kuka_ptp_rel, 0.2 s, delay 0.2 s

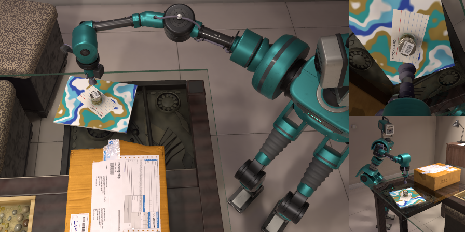R joints -24 107 33 39 -66 83 -153, 403 -631 118, 0 0 -100, -93 -38 0, 40. Torso joints 330. Camera 846 44 1158, -43 -32 -85, -65 76 4

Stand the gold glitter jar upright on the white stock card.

PTP_REL {A1 0.33, A2 -0.07, A3 -0.04, A4 0.28, A5 -0.24, A6 0.09, A7 0.21}
